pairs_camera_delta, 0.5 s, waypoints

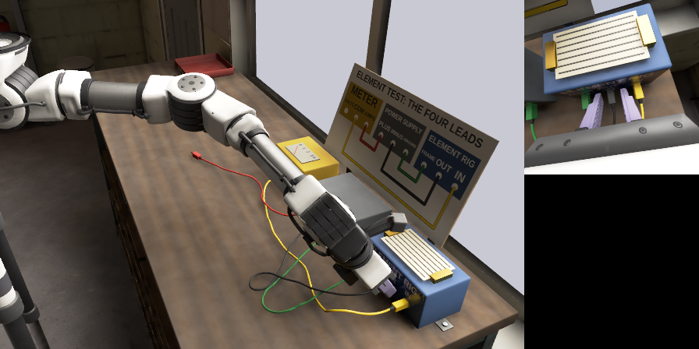R 215 194 848, 52 56 64, 42 49 -76, 32. Base. Camera 671, 0 -84 -54

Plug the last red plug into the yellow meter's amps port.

position x=-30 y=-31 z=-8 rotation rx=+0.1 ry=+0.3 rz=-0.1 grip=+4 | base forward=-1 left=+0 turn_left=+0.0
